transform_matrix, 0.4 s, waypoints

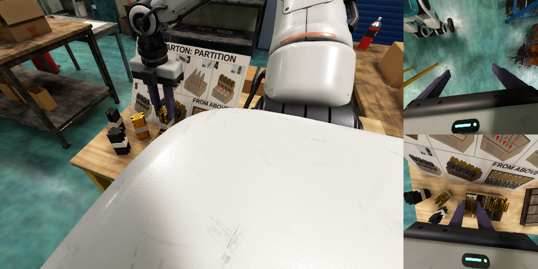R 359 -456 136, 0 0 -100, -100 3 0, 32. L 376 462 346, 0 0 -100, 0 100 0, 128. Base. Head -70 46. Camera 98 -76 503, 24 -65 -72, -94 -34 0
right matrix: -0.031 -1.000 -0.003 0.359 -1.000 0.031 -0.001 -0.456 0.001 0.003 -1.000 0.136; gripper: 0.032
left matrix: -1.000 0.000 0.002 0.376 0.000 1.000 -0.001 0.462 -0.002 -0.001 -1.000 0.346; gripper: 0.128
base: 0.000 0.000 0.000
head: -1.219 0.802

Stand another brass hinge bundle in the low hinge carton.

right matrix: -0.031 -1.000 -0.001 0.360 -1.000 0.031 -0.001 -0.455 0.001 0.001 -1.000 0.119; gripper: 0.000
left matrix: -1.000 0.000 0.002 0.376 0.000 1.000 -0.002 0.462 -0.002 -0.002 -1.000 0.346
